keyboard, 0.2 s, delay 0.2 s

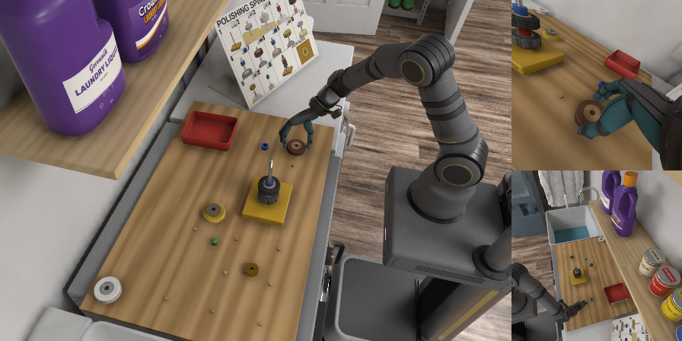R 144 866 837, -3 92 -39, -99 2 11, 56, tips 13 5 105, 20 74 105, 6 74 104. Base. Camera 902, 2 76 64, 100 -3 0

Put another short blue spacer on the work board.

> a5 r50 s15 z14 middle 0 0 1
